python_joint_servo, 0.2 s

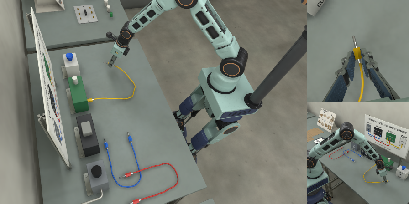R joints 38 46 5 98 -6 17 0, 534 -340 71, 29 -17 -94, -50 -86 0, 16. Torso joints 416. Camera 642 589 1061, -24 -52 -82, -96 24 13
arm.servo_j([0.665, 0.799, 0.080, 1.717, -0.099, 0.290, -0.001])
arm.gripper.move(0.016)
torso.move(0.416)

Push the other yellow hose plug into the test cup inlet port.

arm.servo_j([0.767, 0.869, 0.192, 1.580, -0.145, 0.368, -0.162])
arm.gripper.move(0.000)
